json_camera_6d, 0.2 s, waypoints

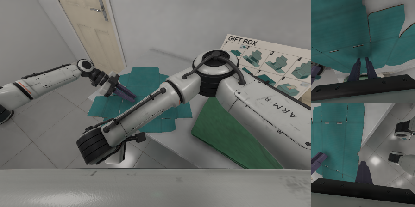R -124 152 474, 1 24 97, -1 97 -24, 0. L -129 -30 591, 70 48 53, 12 -81 58, 20. Base. Head 0 54. Camera 489, 0 -58 -81
{"right": {"position": [-0.124, 0.152, 0.474], "rotation": [1.000, 0.013, -0.008, -0.014, 0.970, -0.244], "gripper": 0.000}, "left": {"position": [-0.129, -0.030, 0.591], "rotation": [-0.706, 0.343, 0.620, 0.117, -0.807, 0.579], "gripper": 0.020}, "base": [0.000, 0.000, 0.000], "head": [0.001, 0.948]}

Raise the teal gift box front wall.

{"right": {"position": [-0.125, 0.147, 0.502], "rotation": [1.000, 0.014, -0.008, -0.016, 0.984, -0.175], "gripper": 0.000}, "left": {"position": [-0.131, -0.017, 0.605], "rotation": [-0.713, 0.342, 0.613, 0.115, -0.805, 0.582], "gripper": 0.020}, "base": [0.000, 0.000, -0.001], "head": [-0.001, 0.948]}
